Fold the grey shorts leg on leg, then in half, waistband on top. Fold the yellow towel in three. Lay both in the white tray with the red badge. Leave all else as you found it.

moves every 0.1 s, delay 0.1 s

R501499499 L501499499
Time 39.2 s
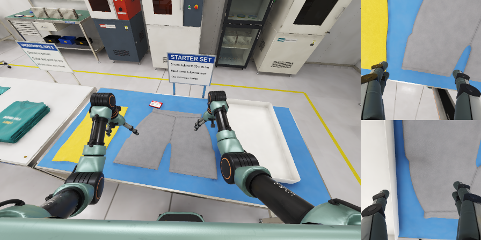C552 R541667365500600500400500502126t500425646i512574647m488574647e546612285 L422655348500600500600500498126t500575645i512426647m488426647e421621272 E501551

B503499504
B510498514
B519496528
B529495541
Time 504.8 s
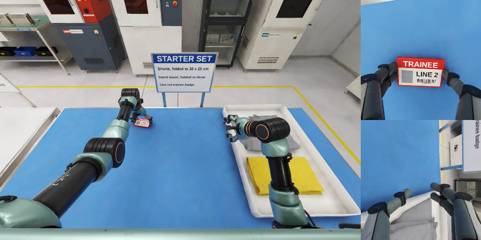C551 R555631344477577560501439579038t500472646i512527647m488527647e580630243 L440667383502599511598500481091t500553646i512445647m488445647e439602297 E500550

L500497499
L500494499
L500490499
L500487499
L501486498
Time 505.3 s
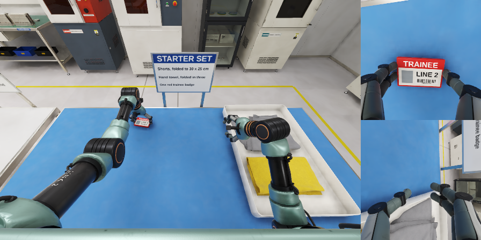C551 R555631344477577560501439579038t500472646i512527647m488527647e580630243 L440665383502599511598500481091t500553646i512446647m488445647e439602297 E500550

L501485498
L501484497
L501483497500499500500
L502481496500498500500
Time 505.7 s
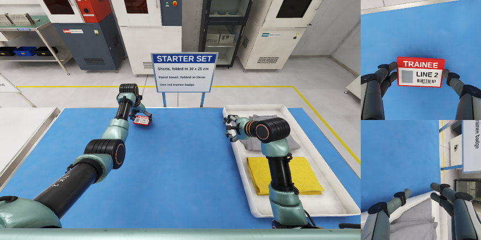C551 R555631344477577560501439579038t500472646i512527647m488527647e580630243 L441659383502599511598500482091t500553646i512446647m488445647e439603296 E500550

L503481495500497500500
L504481493501496500500
L504481492501495500500
L504481491500494500500
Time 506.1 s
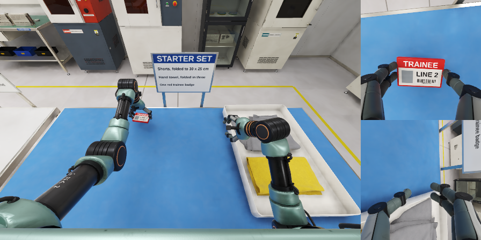C551 R555631344477577560501439579038t500472646i512527647m488527647e580630243 L442651380502599512599500487091t500553646i512446647m488445647e440606294 E500550

L504482491500494500500
L504484491501494500500
L504485491501494500500
L504486492501495500500
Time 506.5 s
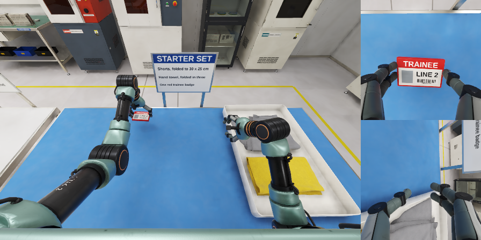C551 R555631344477577560501439579038t500472646i512527647m488527647e580630243 L444644377501599513600500496091t500553646i512446647m488445647e442608292 E500550

L503489494500496500500
L502494496
hold
hold
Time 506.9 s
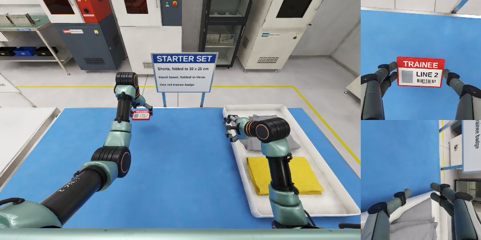C551 R555631344477577560501439579038t500472646i512527647m488527647e580630243 L445640375500599513600500501091t500553646i512446647m488445647e443608292 E500550

hold
hold
B498497500
B495493500
L500498498501500500500 B492488500
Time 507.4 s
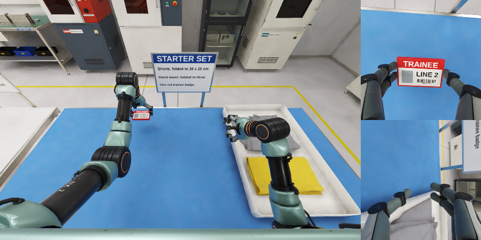C551 R555631344477577560501439579038t500472646i512527647m488527647e582630242 L446640375500599513600500500091t500553646i512446647m488445647e444608291 E500550

B489483500
B485477500
B481472500
B479468500
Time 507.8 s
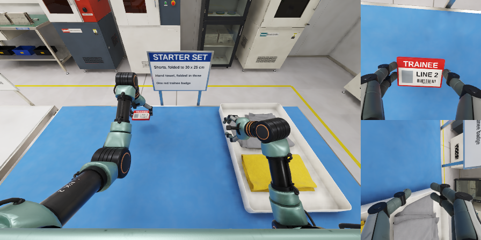C551 R555631343477577560501439579038t500472646i512527647m488527647e581630242 L445640375500599514600500500091t500553646i512446647m488445647e444608291 E500550

B476464500
B473460500
B471457500
B468453500
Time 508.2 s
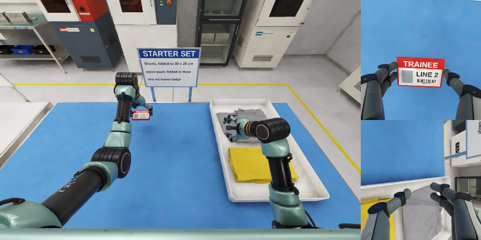C551 R555631343477577560501439579038t500472646i512527647m488527647e583630241 L445640375500599514600500500091t500553646i512446647m488445647e446608290 E500550

B467450500
B465447500
B463444500
B462443500
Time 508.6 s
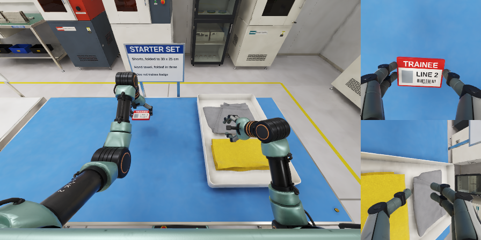C551 R555631344477577560501439579038t500472646i512527647m488527647e581630242 L445640375500599514600500500091t500553646i512446647m488445647e444608291 E500550

B461441500
B460440500
B459438500
B460440500
